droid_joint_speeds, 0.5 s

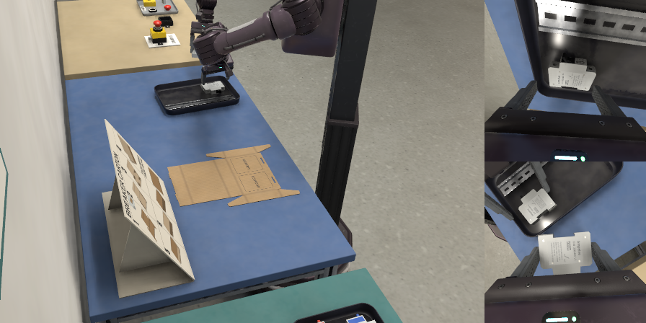R joints 91 60 -115 88 -55 20 -150, 494 -292 114, 0 38 -93, 100 -1 0, 86. L joints 64 4 -98 84 -47 -28 99, 413 -172 55, 20 -40 -90, 84 54 -6, 97. Torso joints 853. Base. Camera 17 1673 1029, 12 -80 -59, -98 -17 4

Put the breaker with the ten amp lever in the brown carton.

[0.00, 0.00, 0.00, 0.00, 0.00, 0.00, 0.00, 0.35, 0.01, -0.01, -0.03, 0.01, -0.01, -0.09, 0.00, 0.12, 0.000, 0.000, 0.000, 0.000]
